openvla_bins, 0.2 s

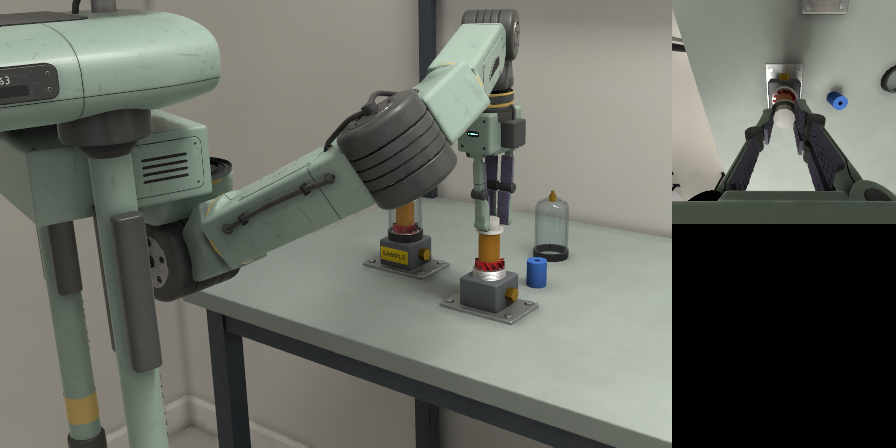R 215 -15 1245, 5 95 29, 65 -25 71, 25. Base. Camera 511, -4 -95 -30

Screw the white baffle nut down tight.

129 128 128 133 210 153 42 128 128 128
